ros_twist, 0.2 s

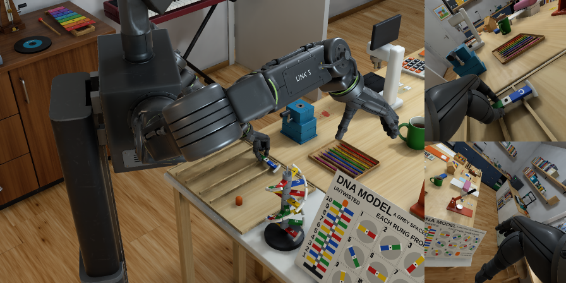R 462 -273 607, 0 0 -100, 100 0 0, 81, tips 13 -10 103, 18 89 104, 3 89 105, -11 90 102, -24 88 86. L 446 422 33, 11 -20 -97, -88 -48 0, 3, tips 12 -26 104, 13 -47 106, 6 -37 59, -8 -33 53, -17 -33 47. Base. Camera 28 -1148 1266, 12 80 -58, 98 -18 -4

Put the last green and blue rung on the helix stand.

right_twist: {linear: {x: 0.000, y: 0.000, z: 0.000}, angular: {x: 0.00, y: 0.00, z: 0.00}}
right_gripper: {position: 0.081}
right_thumb: {thumb_x: 0.000, thumb_y: 0.000, thumb_z: 0.000}
right_index: {index_x: 0.000, index_y: 0.000, index_z: 0.000}
right_middle: {middle_x: 0.000, middle_y: 0.000, middle_z: 0.000}
right_ring: {ring_x: 0.000, ring_y: 0.000, ring_z: 0.000}
right_little: {little_x: 0.000, little_y: 0.000, little_z: 0.000}
left_twist: {linear: {x: -0.007, y: -0.081, z: 0.183}, angular: {x: 0.01, y: 0.00, z: -0.22}}
left_gripper: {position: 0.000}
left_thumb: {thumb_x: -0.001, thumb_y: 0.005, thumb_z: 0.001}
left_index: {index_x: 0.000, index_y: 0.000, index_z: 0.000}
left_middle: {middle_x: 0.000, middle_y: 0.000, middle_z: -0.008}
left_ring: {ring_x: 0.000, ring_y: 0.000, ring_z: -0.007}
left_little: {little_x: -0.002, little_y: 0.001, little_z: -0.005}
cmd_vel: {linear: {x: 0.000, y: 0.000}, angular: {z: 0.00}}
